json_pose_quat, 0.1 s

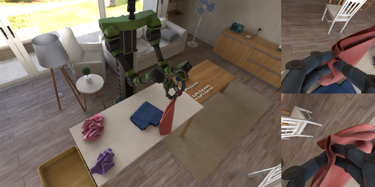R 788 -54 1275, 55 23 -81, -48 -71 -52, 0, tips 0 -2 144, 12 14 145, -12 14 146. L 733 76 1226, 70 -36 -61, -25 -93 27, 0, tips 0 16 143, 12 0 145, -12 2 145. Base. Camera 1282 -689 2140, -56 36 -75, 50 87 5
{"right": {"position": [0.788, -0.054, 1.275], "rotation": [0.210, -0.895, 0.320, -0.230], "gripper": 0.000, "thumb": [0.000, -0.002, 0.144], "index": [0.012, 0.014, 0.145], "middle": [-0.012, 0.014, 0.146]}, "left": {"position": [0.733, 0.076, 1.226], "rotation": [0.176, 0.896, -0.058, 0.404], "gripper": 0.000, "thumb": [0.000, 0.016, 0.143], "index": [0.012, 0.000, 0.145], "middle": [-0.012, 0.002, 0.145]}, "base": [0.000, 0.000, 0.000]}

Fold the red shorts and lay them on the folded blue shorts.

{"right": {"position": [0.788, -0.054, 1.276], "rotation": [0.211, -0.895, 0.320, -0.230], "thumb": [0.000, 0.025, 0.124], "index": [0.012, -0.009, 0.134], "middle": [-0.012, -0.010, 0.134]}, "left": {"position": [0.733, 0.077, 1.226], "thumb": [0.000, -0.013, 0.127], "index": [0.012, 0.021, 0.132], "middle": [-0.012, 0.025, 0.130]}}
